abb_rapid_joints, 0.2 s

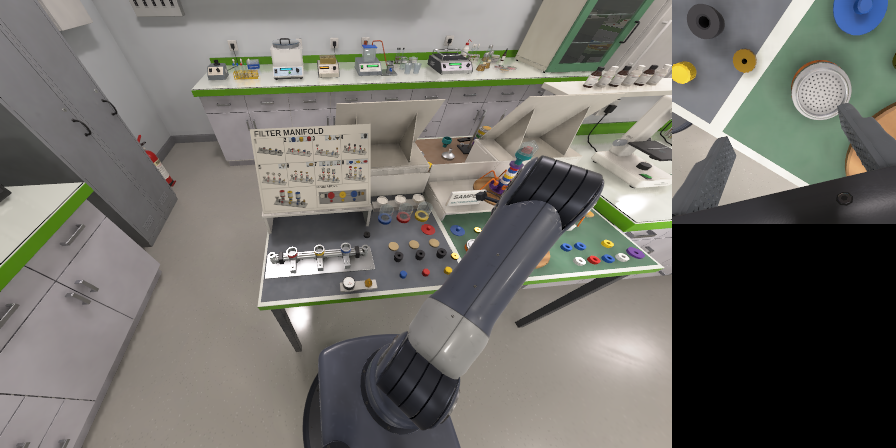R joints 48 55 60 0 66 -101, 441 -429 128, 0 0 -100, 80 -60 -1, 86. Torso joints 528. Base. Head -6 49. Camera 19 144 751, 65 -7 -75, -11 -99 0
MoveAbsJ [48.4,54.7,59.6,0.0,65.9,-101.4], vmax, fine, tool0;
g_MoveTo 86.3;
Set_torso [528.1];
Set_base [0.0,0.0,0.0];
Set_head [-6.1,49.0];

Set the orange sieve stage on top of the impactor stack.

MoveAbsJ [48.6,62.5,50.1,0.1,67.3,-98.6], vmax, fine, tool0;
Set_base [0.0,-0.2,0.0];
